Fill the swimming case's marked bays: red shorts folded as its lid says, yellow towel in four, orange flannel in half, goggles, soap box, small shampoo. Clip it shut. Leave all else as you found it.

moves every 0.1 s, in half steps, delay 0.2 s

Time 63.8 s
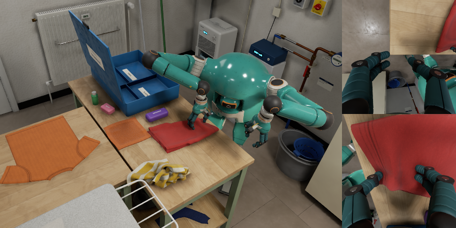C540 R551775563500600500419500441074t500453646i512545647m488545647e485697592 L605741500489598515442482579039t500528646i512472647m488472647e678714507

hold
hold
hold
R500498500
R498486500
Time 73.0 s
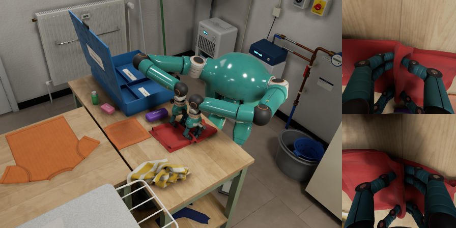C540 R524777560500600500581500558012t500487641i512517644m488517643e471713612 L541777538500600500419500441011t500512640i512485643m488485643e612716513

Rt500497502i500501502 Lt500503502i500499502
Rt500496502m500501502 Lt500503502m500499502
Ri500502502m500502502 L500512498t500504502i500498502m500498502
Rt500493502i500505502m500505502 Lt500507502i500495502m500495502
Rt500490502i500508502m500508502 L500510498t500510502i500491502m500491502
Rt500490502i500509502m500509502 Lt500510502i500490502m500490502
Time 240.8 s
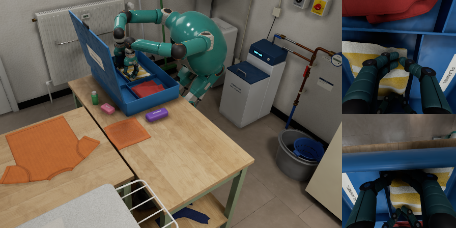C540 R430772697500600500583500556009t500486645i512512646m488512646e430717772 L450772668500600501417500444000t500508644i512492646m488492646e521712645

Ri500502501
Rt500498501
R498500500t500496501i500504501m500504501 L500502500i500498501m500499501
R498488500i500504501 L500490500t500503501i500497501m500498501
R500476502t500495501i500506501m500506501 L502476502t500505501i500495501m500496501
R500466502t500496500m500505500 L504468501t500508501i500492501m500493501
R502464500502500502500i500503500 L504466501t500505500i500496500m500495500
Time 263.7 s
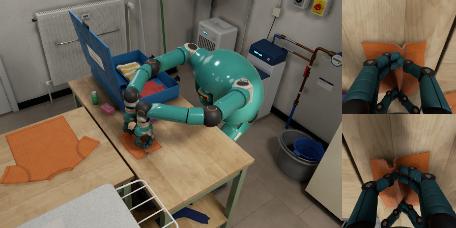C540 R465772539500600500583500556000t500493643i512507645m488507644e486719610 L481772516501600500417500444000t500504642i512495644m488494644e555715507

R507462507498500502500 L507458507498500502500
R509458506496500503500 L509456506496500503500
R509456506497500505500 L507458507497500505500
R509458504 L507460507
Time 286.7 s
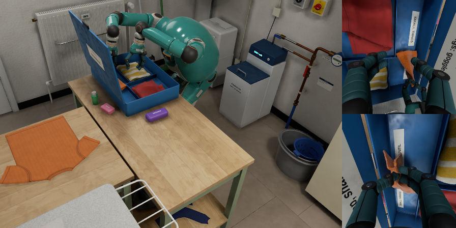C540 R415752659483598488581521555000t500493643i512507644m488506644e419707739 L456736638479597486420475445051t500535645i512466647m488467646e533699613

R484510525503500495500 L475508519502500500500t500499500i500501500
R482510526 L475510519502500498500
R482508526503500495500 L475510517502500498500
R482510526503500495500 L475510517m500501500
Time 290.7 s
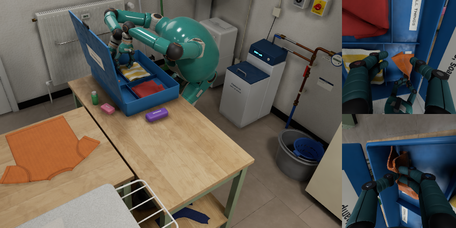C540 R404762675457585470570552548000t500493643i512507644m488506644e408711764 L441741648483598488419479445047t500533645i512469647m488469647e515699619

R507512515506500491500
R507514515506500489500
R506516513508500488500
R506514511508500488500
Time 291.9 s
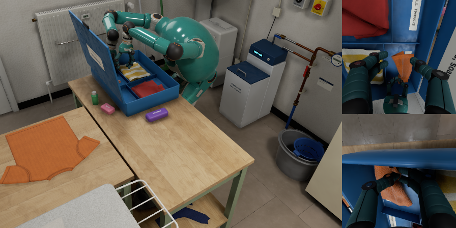C540 R410772683482598487580522556000t500493643i512507644m488506644e407715764 L441741648483598488419479445047t500533645i512469647m488469647e515699619

R505512505508500488500
R503510506504500491500
hold
R500500500
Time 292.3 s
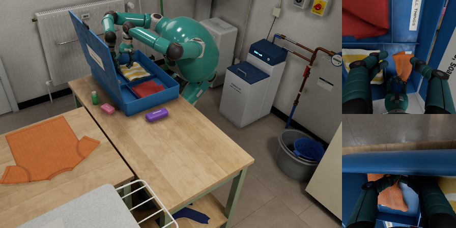C540 R410774684489599492581514556000t500493643i512507644m488506644e407716763 L441741648483598488419479445047t500533645i512469647m488469647e515698619

hold
L498502500500500502500t500496500i500504500m500504500
L490516502504498511500t500493499i500505499m500505499
L480530502506498521500t500497500i500503500m500503500
L474538501507496527500t500495500i500505500m500504500
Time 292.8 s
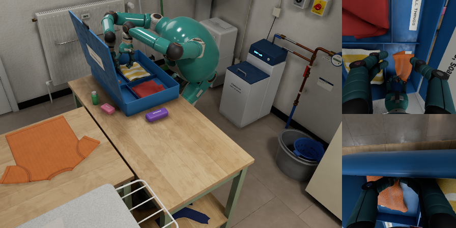C540 R410774684489599492581514556000t500493643i512507644m488506644e407716763 L441741648482598488420478445043t500531645i512471647m488470647e516699619

L472540501507496529500m500504500
L472540501505498530500t500496500i500505500m500504500
L472538503505498528500t500492500i500508500m500508500
L474538503507498527500t500496500i500505500m500510500
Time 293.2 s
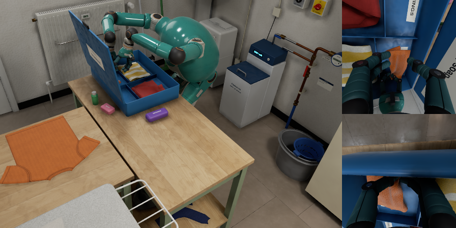C540 R410774684489599492581514556000t500493643i512507644m488506644e407716763 L435750649463593493427466441033t500525645i512476646m488475646e520706614

L476538502507498527500t500496500i500505500m500509500
L480536502507496525500t500496500i500505500m500504500
L484532501506496521500t500496500i500505500m500504500
L486530501505496517500t500496500i500505500e511520492
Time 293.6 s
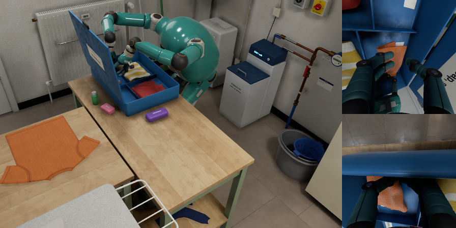C540 R410774684489599492581514556000t500493643i512507644m488506644e407716763 L429757649445584496436455438019t500519645i512482647m488485646e524713611

L486532501505494517500t500496500i500505500m500504500e509522492
L486532501506494519500i500501500m500501500e509526492
L486534501505496517500t500493497i500505498m500505498
L492530499502498510500t500498500i500501500m500501500
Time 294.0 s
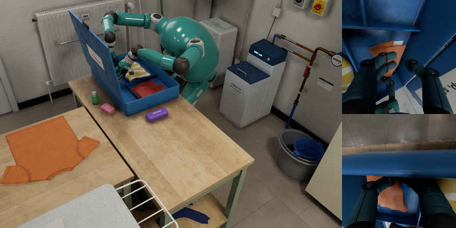C540 R410774684489599492581514556000t500493643i512507644m488506644e407716763 L425765650433574497446448433009t500514645i512488647m488488646e526718610

L498526500t500496499i500504499m500503499
L500524500t500492496i500507497m500507497
L500520500t500502501i500499501m500499501
L500514500
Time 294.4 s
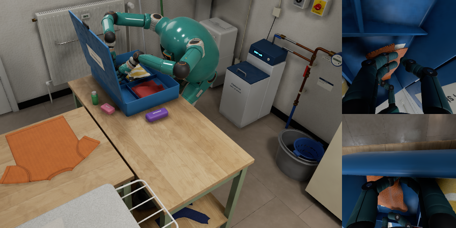C540 R410774684489599492581514556000t500493643i512507644m488506644e407717763 L424770650430571497449447432002t500509644i512491646m488491645e526722609

Lt500505503
hold
hold
L500504500i500498500
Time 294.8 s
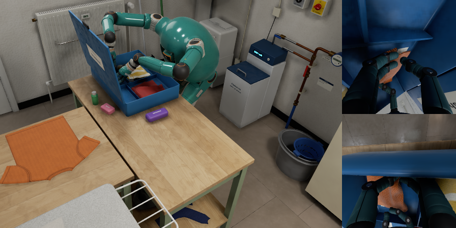C540 R410774684489599492581514556000t500493643i512507644m488506644e407717763 L424772650430571497449447432004t500512645i512491646m488490647e526723609

L502508500
Li500497501
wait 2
Li500495502
hold
Li500494502
hold
Li500494502
Li500493502
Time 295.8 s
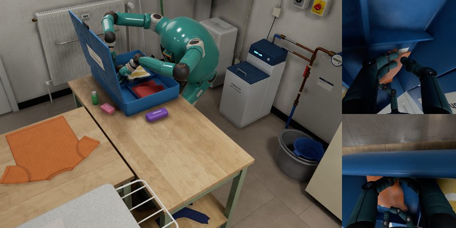C540 R410774684489599492581514556000t500493643i512507644m488506644e407717763 L424773650430571496449446433005t500512645i512490646m488490647e526723609

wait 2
Li500493503
hold
Li500493503
L500504500i500492502
hold
L498504498i500492502
L495504495
L491504494i500493503
L488504492
L488504490
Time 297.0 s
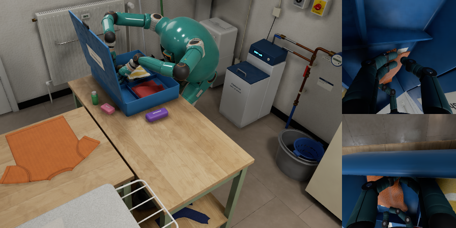C540 R411774684489599492581514556000t500493643i512507644m488506644e407717763 L423772649430571497449447433006t500512645i512488647m488490647e525723609

L488506490i500495502
L488504490
L488504490i500496501
L488504490
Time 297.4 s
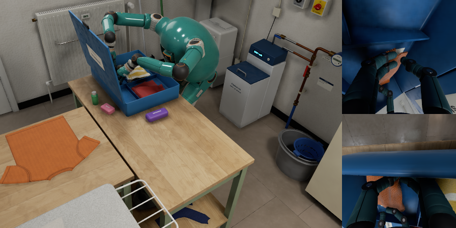C540 R411774684489599492581514556000t500493643i512507644m488506644e407717763 L421772648430571497449447433006t500512645i512488647m488490647e524724609

L488504492i500497501
L488504490
L488504490
L488504492i500498501
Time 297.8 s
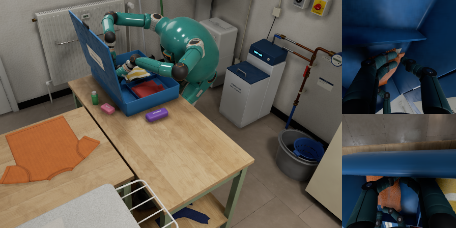C540 R411774684489599492581514556000t500493643i512507644m488506644e407717763 L418772646430571497449447433006t500512645i512488647m488490647e523724610

L488504492
L490502492i500498501
Li500498501
Li500499501
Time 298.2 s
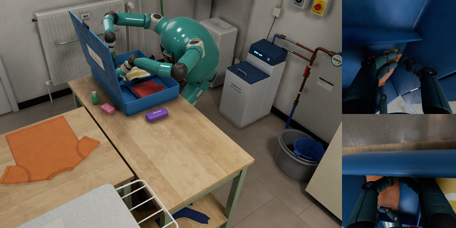C540 R411774684489599492581514556000t500493643i512507644m488506644e407717763 L416772644430571497449447432006t500512645i512488647m488490647e522724610

L500504498
hold
Rt500523486i500482491m500483491 L502500498i500499500
R498500500t500512494i500491496m500491496 L504496497i500499500
Rt500497501i500503501m500504501 L506492499
R498498500t500492502i500508502m500508502 L506490499i500500499
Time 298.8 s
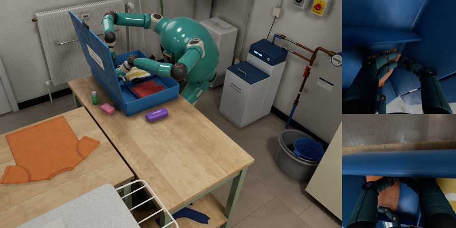C540 R410774684489599492581514556000t500493643i512507644m488506644e407717763 L416772644430571497449447432006t500512645i512488647m488490647e523724610

Rt500487503i500512502m500512502 L504488501i500501499
R500496500t500487503i500511502 L505488503
R500496500t500491501i500508501m500508501 L505488503i500501500
R502494500t500496500i500504500 L506490501
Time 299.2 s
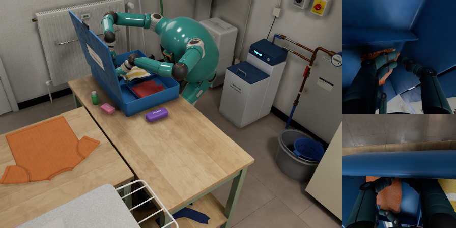C540 R410773684489599492581514556016t500483645i512516646m488516646e407716763 L417770644430571496449447432006t500512645i512488646m488490647e524723610

R502490500m500503500 L509488503499500496500t500502500i500499500m500498500
R504484499 L514484510496502489500
R506480499t500499500i500501500m500502500 L517478513494504481500t500503500i500497500m500497500
R508476499 L517476515494506479500
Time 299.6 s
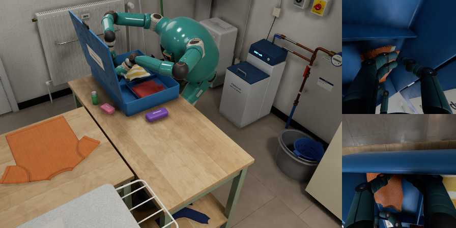C540 R411772684489599492581514556027t500477646i512522647m488521647e407715763 L419767645432573496448447433007t500513645i512489646m488489647e524721610

R508476497500500502500t500498500i500502500 L515476514494504479500t500504500i500496500m500496500
R507478495m500501500 L515478516492504479500t500503500m500497500
R506478497t500498500i500502500m500502500 L515478518492504477500t500504500i500496500m500496500
R506478497 L515478516494504477500e475468519
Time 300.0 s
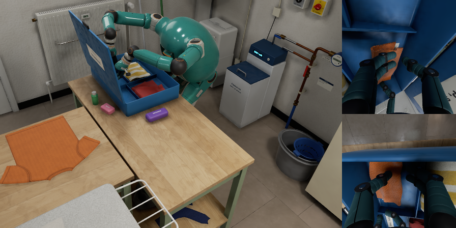C540 R412767683488599492581515556030t500476646i512523647m488523647e408713762 L423763648443582495438453437014t500516645i512485646m488485647e520715612

R506476497e506480497 L515478516494504477500t500504500i500496500m500496500
R505474495498500502500 L515480514494504477500
R503468495497500505500 L513480514494502477500t500504500i500496500m500496500
R503468495497500505500 L512482512494500477500
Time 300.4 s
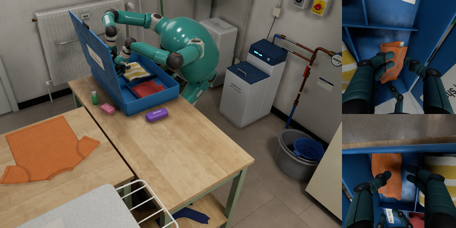C540 R413762683488599492581515556033t500474646i512524647m488525647e409709761 L427758651457590492429461442022t500520645i512481647m488481647e514709616

R504464497497500505500 L512482512494502477500t500504500i500496500m500496500
R506466499497500507500 L512482512493502475500
R504474499497500505500 L510484508494500481500
hold
